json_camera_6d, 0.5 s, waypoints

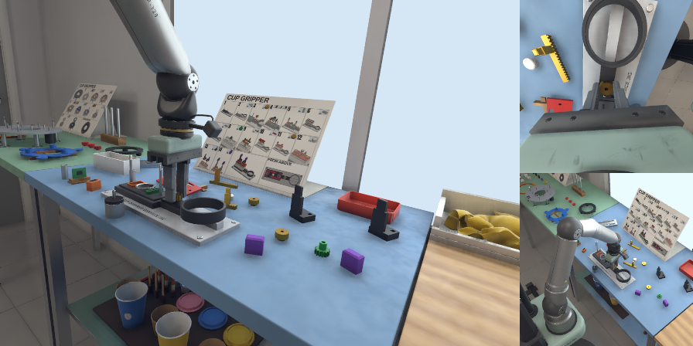R -174 42 580, -9 97 25, -39 19 -90, 24. Base. Camera 246, 8 -97 -25
{"arm": {"position": [-0.174, 0.042, 0.580], "rotation": [0.916, 0.177, -0.359, -0.390, 0.193, -0.900], "gripper": 0.024}, "base": [0.000, 0.000, 0.000]}

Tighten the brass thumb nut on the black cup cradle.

{"arm": {"position": [-0.174, 0.042, 0.580], "rotation": [0.658, 0.242, -0.713, -0.748, 0.096, -0.657], "gripper": 0.000}, "base": [0.000, 0.000, 0.000]}
